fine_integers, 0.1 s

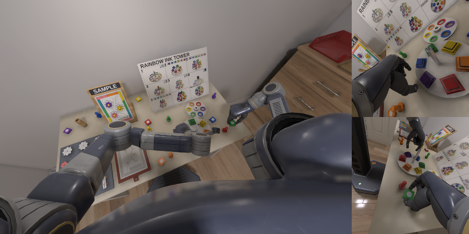R 306 -416 61, -19 8 -98, 25 97 3, 16, tips 15 25 124, 15 67 125, 7 45 62, -10 41 56, -22 41 51. L 307 -121 56, 1 4 -100, -98 -18 -2, 30, tips 15 -16 124, 15 -78 125, 7 -43 74, -10 -40 66, -21 -39 60. Base. Head -15 60. Camera 97 -20 661, 48 -13 -87, -26 -96 0
30630,-41603,6060,-3666,-29156,-759,1626,1473,2472,12417,1471,6713,12507,650,4484,6241,-961,4143,5635,-2182,4143,5125,30749,-12108,5629,-23886,19826,266,2993,1514,-1583,12409,1489,-7820,12538,653,-4331,7431,-978,-4029,6602,-2137,-3879,5985,0,0,0,-2681,10474

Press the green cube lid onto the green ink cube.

33301,-37438,7416,-2582,-29233,-661,123,1613,4238,11920,1728,5049,12030,651,4437,6265,-1013,4239,5586,-2152,4150,5124,32616,-7205,5659,-23879,19730,340,2998,1499,-1586,12409,1495,-7802,12537,654,-4332,7442,-993,-4015,6540,-2114,-3881,6000,-10,-12,-1,-2670,10464
